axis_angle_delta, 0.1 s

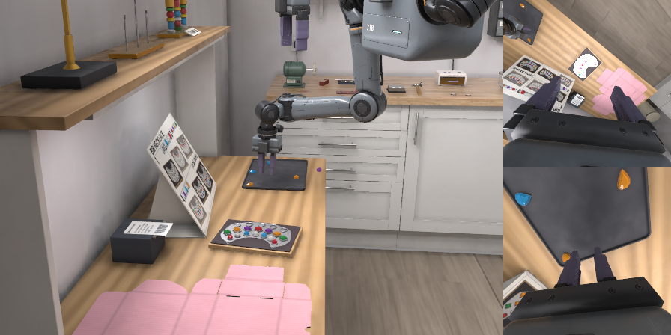R 255 -444 61, 1 0 -100, -80 60 0, 28. L 316 -56 539, 0 0 -100, 0 100 0, 94. Base. Camera 856 1317 709, -28 -90 -32, -95 30 -1

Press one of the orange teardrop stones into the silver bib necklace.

right position: -6.3 -1.9 -0.9; rotation: 0.00 0.00 1.00 5.5
left position: 0.0 0.0 0.0
base: 0.0 0.0 0.0
